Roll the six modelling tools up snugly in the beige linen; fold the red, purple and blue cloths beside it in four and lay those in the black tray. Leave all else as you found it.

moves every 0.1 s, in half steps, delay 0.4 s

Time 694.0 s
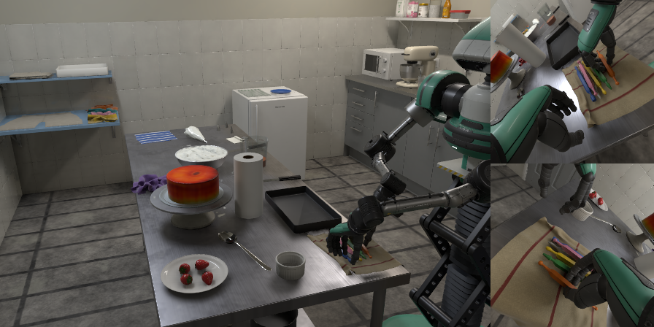C520 R594682563500600500404500474008t515534624i521559625m504557624r487553621l472555609e631631654 L574671524500600499533499406036t515479624i521428625m504427625r487427622l472425609e659608513

R491484497500498500500
R485486495500496500500
R479488493500494500500i500495499m500497499r500499500l500499500
R475490491498492499500
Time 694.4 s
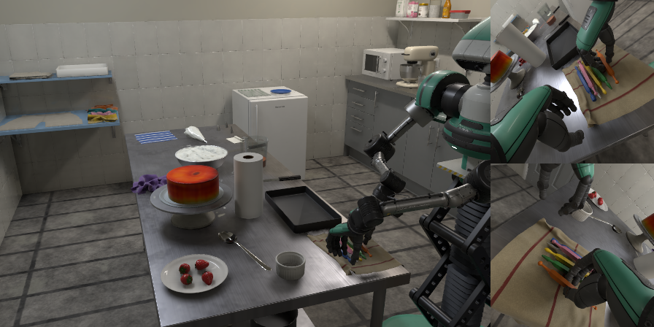C520 R594680562501600501404501474008t515535624i521559625m504557625r487553621l472555609e630631654 L574671524500600499533499406036t515479624i521428625m504427625r487427622l472425609e659608513

R475492491498492499500
R479496495500494500500
R483498494500494500500t501508498i500495498r500499500
R487500495
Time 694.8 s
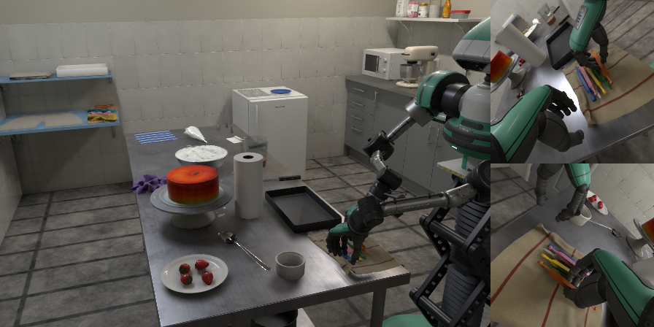C520 R590678561501600500405501470007t515535624i521558626m504556625r487553622l472554609e629629653 L574671524500600499533499406036t515479624i521428625m504427625r487427622l472425609e659608513

R489502496500496500500
R491502497
R494502500500498500500
R498500499
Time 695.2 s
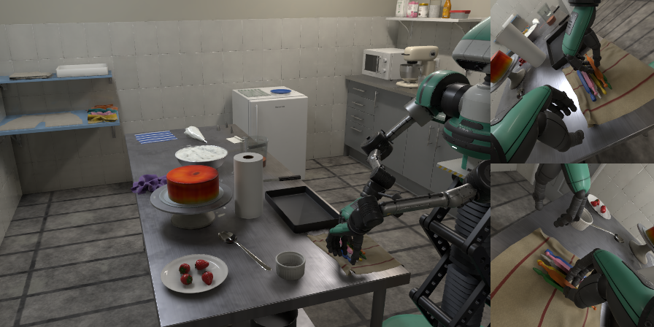C520 R586677560501600500406501466007t515535624i521558626m504556625r487553622l472554609e628628652 L574671524500600499533499406036t515479624i521428625m504427625r487427622l472425609e659608513

hold
hold
hold
R500500500501498503500
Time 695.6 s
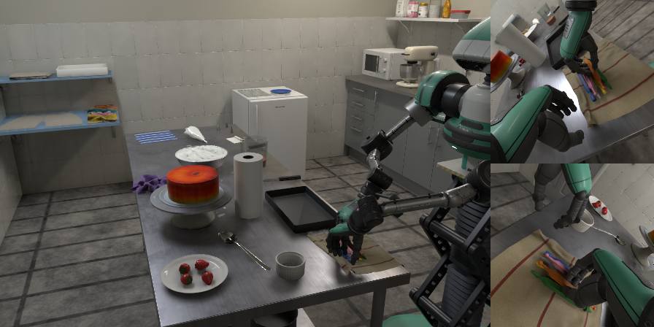C520 R584678559501600501407501464007t516535624i521558625m504556625r487552622l472554609e627628652 L574671524500600499533499406036t515479624i521428625m504427625r487427622l472425609e659608513

R499502497503496503500
hold
R501502498504498501500
R500504500504496501500
R500504500504496501500
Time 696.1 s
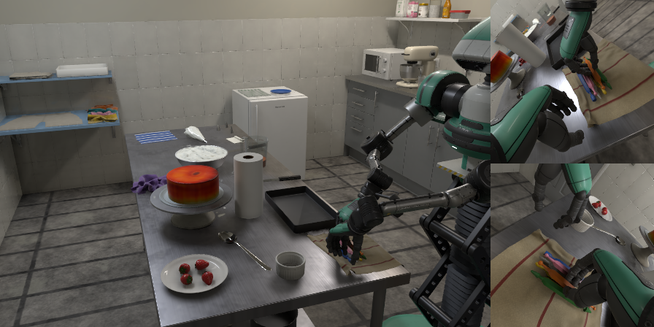C520 R584678559500600501407501463007t516535624i521558625m504556625r487552622l472554609e627628651 L574671524500600499533499406036t515479624i521428625m504427625r487427622l472425609e659608513

R500504500
hold
hold
Rt500504499i500498499
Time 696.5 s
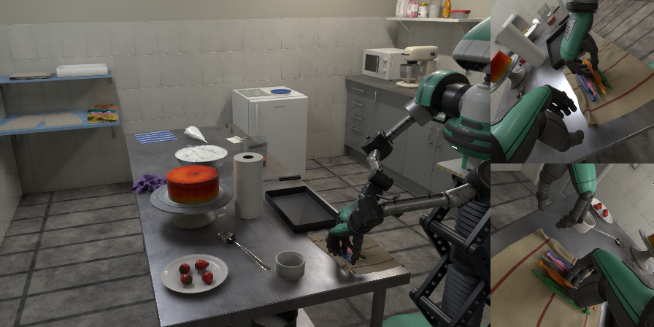C520 R584678559499600504408500461006t516535624i521558625m504555625r487552622l472554609e627627651 L574671524500600499533499406036t515479624i521428625m504427625r487427622l472425609e659608513

R502500501t500501500i500501500m500501500
Rt500499500r500501500l500501500
R503500499t500498500i500502500m500502500r500502500l500502500
Rt500497500i500502500m500503500r500503500l500503500
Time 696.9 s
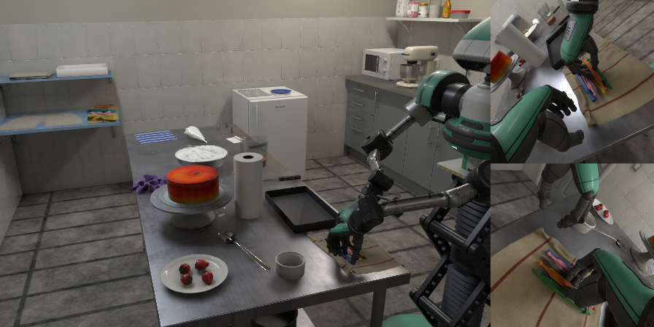C520 R584679559499600504408500461007t516535624i521558625m504555625r487552622l472554609e627627651 L574671524500600499533499406036t515479624i521428625m504427625r487427622l472425609e659608513

R503498499t500497500i500503500m500504500r500504500l500504500
R504496501t500497500i500503500m500504500r500504500l500504500
hold
R502494501
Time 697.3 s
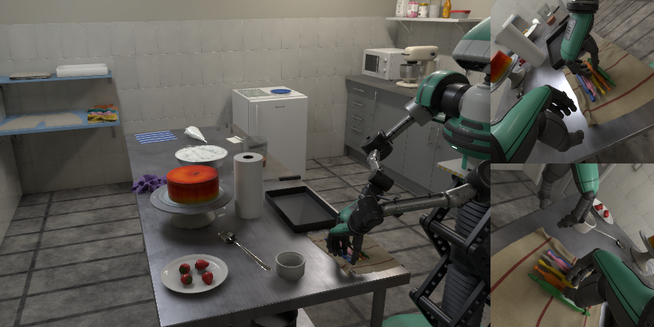C520 R585679559499600504408501461009t516533625i521559625m504556624r487553622l472555609e627627650 L574671524500600499533499406036t515479624i521428625m504427625r487427622l472425609e659608513

R500488500m500502501r500506500l500506500e492492499
R500482500
R499478502t500501500
R499474502
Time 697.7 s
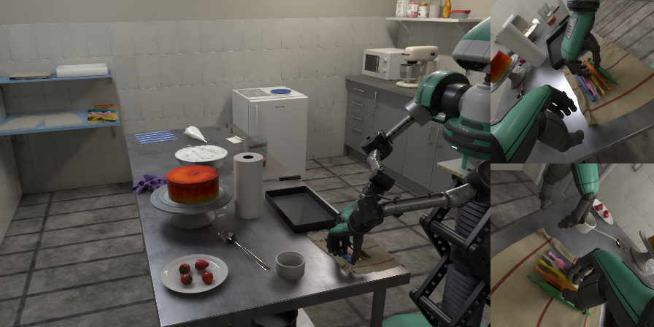C520 R585678559499600504408501461016t515530625i521562625m504561624r487558622l472560609e627627651 L574671524500600499533499406036t515479624i521428625m504427625r487427622l472425609e659608513

R500472500
R500482500
hold
hold
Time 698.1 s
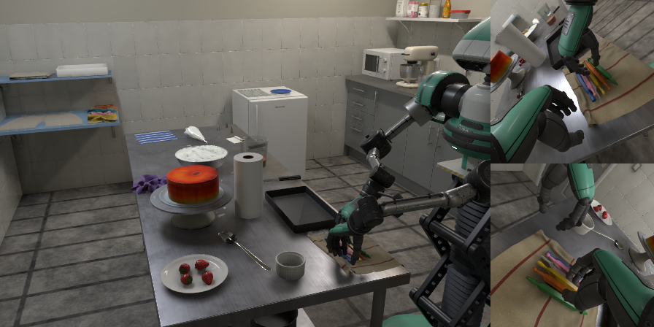C520 R585674559499600504408501461017t515530625i521563625m504562625r487563622l472565609e625626651 L574671524500600499533499406036t515479624i521428625m504427625r487427622l472425609e659608513

hold
R506504502500502500500t499495500i500505500m500505500r500505500l501505500
R512508502
R518514504498502499500
R521516507496502499500t500498500m500502500
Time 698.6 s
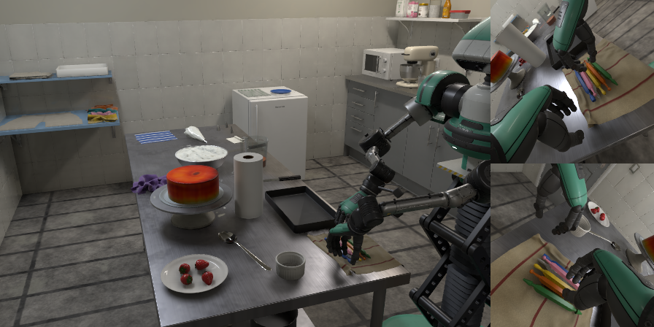C520 R585671559499600504408501461016t516531625i521563625m504562625r487563622l472565609e625625651 L574671524500600499533499406036t515479624i521428625m504427625r487427622l472425609e659608513

R525518509496504499500
R525520509496504499500
R521518507
R515516505498502499500
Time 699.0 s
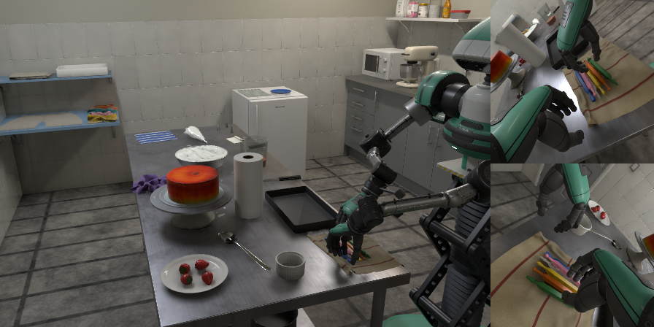C520 R587674560499600503407501462026t515526625i521567625m504567625r487568622l473570609e627627653 L574671524500600499533499406036t515479624i521428625m504427625r487427622l472425609e659608513

R508512503
R506512502
R506510502
R508508503
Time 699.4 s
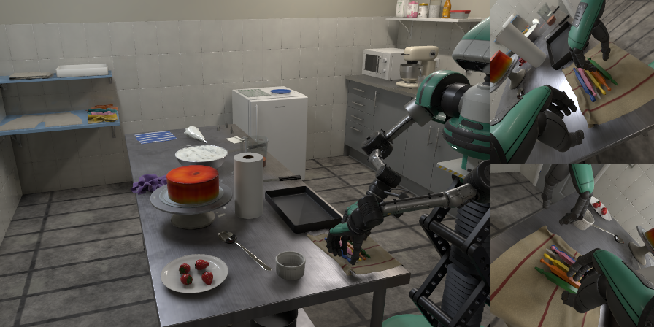C520 R592678561500600501407500464027t515526625i521568625m504568625r487568622l473570609e629629655 L574671524500600499533499406036t515479624i521428625m504427625r487427622l472425609e659608513

R508506503
R509508503
R511510504
R513512505
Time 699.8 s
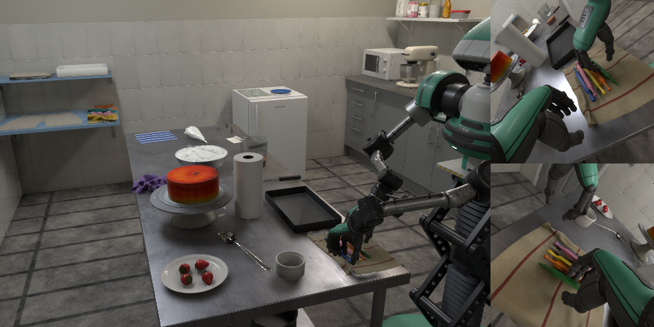C520 R593680562500600501407500465027t515526625i521568625m504568625r487568622l473570609e630630655 L574671524500600499533499406036t515479624i521428625m504427625r487427622l472425609e659608513

R513514505
R509510503
R506502502
hold
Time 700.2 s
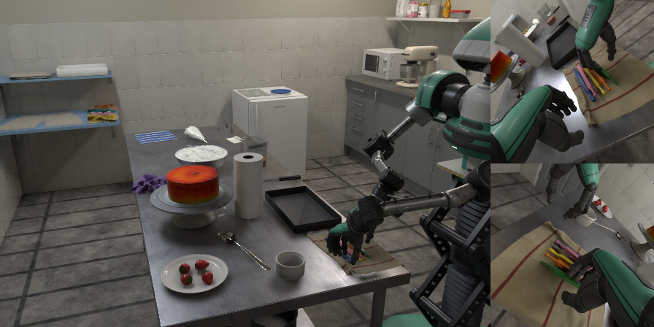C520 R595681562499600500406500465027t515526625i521568625m504568625r487568622l473570609e631631656 L574671524500600499533499406036t515479624i521428625m504427625r487427622l472425609e659608513

hold
hold
hold
hold
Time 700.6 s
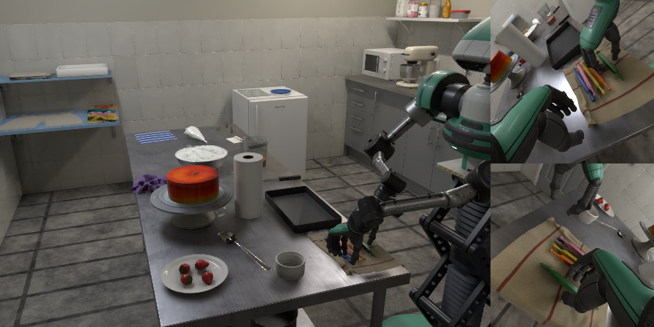C520 R597682563500600501407500464027t515526625i521568625m504568625r487568622l473570609e631631657 L574671524500600499533499406036t515479624i521428625m504427625r487427622l472425609e659608513

R500498500
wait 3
R499500502498502499500
R499502502498506499500
R499502504499510502500
R499502502499512502500e500500494
R500502500500508500500
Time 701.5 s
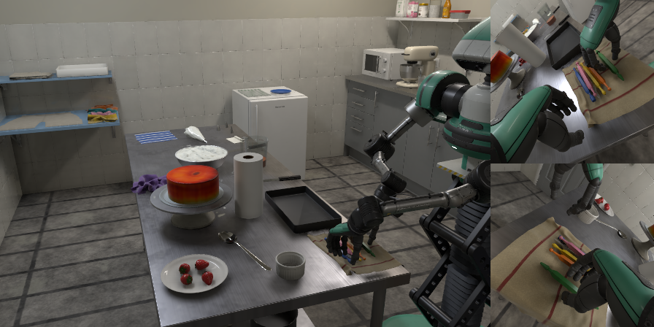C520 R596682563500600500406500465027t515526625i521568625m504568625r487568622l473570609e631631657 L574671524500600499533499406036t515479624i521428625m504427625r487427622l472425609e659608513

R500500500
hold
hold
Rt500506500i500495500m500495500r500494500l500495500
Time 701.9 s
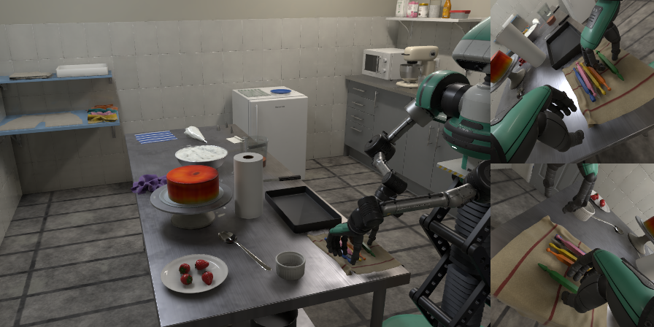C520 R596683563500600500404500472027t515526625i521568625m504568625r487568622l473570609e632632656 L574671524500600499533499406036t515479624i521428625m504427625r487427622l472425609e659608513

hold
Rt500506500i500495500m500495500r500494500l500495500
Rt500505500i500495500m500495500r500494500l500495500
Rt500505500i500495500m500495500r500494500l500495500
Rt500505500i500495500m500495500r500494500l500495500
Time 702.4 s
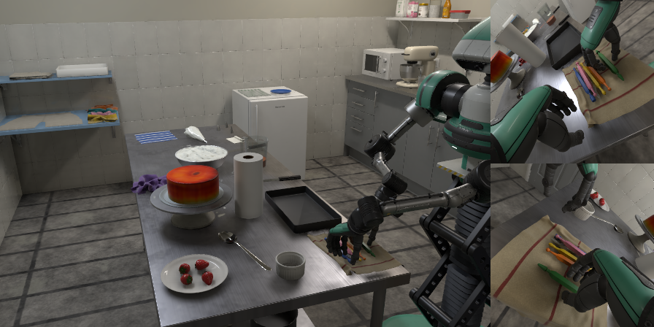C520 R596683563500600500404500472018t515531625i521564625m504564625r487563622l473566609e632632656 L574671524500600499533499406036t515479624i521428625m504427625r487427622l472425609e659608513

Rt500502499i500499499m500499499l500494500
R500500500t501507498i499497499m500499499l500496500
Rt501509497r501498499
Ri500495499l500499500
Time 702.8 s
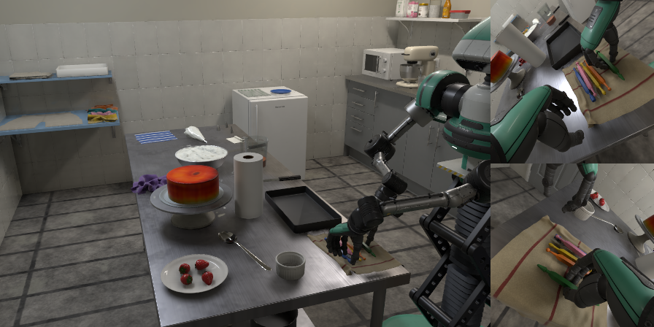C520 R596682563500600500404500472011t515533625i521560626m504559626r487557622l473560609e631632656 L574671524500600499533499406036t515479624i521428625m504427625r487427622l472425609e659608513

Rm500498499
Ri500494498
Rt500508498
Rm500499500
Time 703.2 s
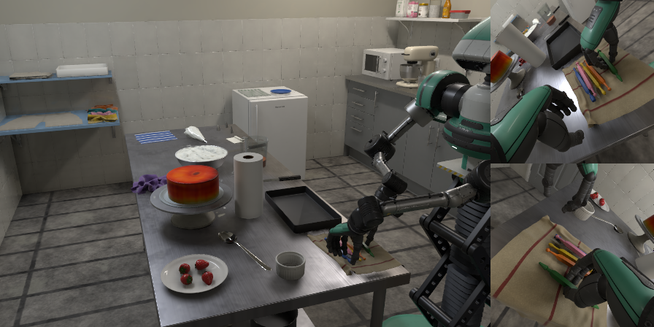C520 R596683563500600500404500471010t515535624i521560626m504559625r488555622l472556609e631632656 L574671524500600499533499406036t515479624i521428625m504427625r487427622l472425609e659608513

hold
hold
hold
hold
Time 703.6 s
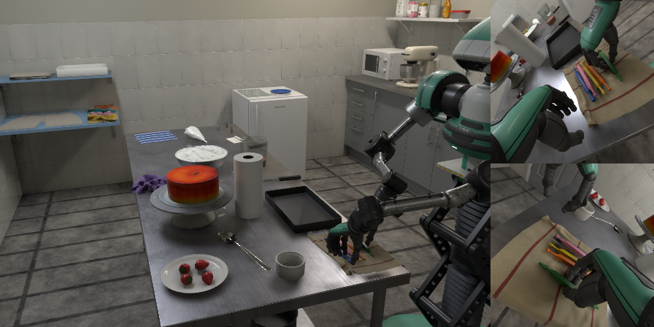C520 R596683563500600500404500472009t515535625i521559626m504559625r488555622l472556609e631632656 L574671524500600499533499406036t515479624i521428625m504427625r487427622l472425609e659608513

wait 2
R500496500
R500492500
R499486502
R499484504
R495482502499502504500
R492482499497500508500
R486484497495498513500t499508498
